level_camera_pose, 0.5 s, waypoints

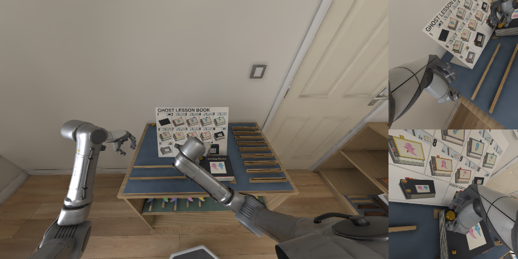R 37 596 436, 0 100 0, 49 0 87, 35, tips 14 25 134, 26 76 135, 6 76 135, -11 44 69. L -334 511 421, 0 100 0, -51 0 -86, 33, tips 15 -26 134, 26 -75 135, 7 -75 136, -11 -43 71. Base. Head -12 41. Camera 1465, 0 66 75, 100 0 0
R509649359500600500549500587035t500500500i500500500m500500500r500500500 L417628355500600500449500414033t500500500i500500500m500500500r500500500 B500500500 E500500

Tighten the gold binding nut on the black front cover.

R509649359500600500495500600035t500499500m501500500r500499502
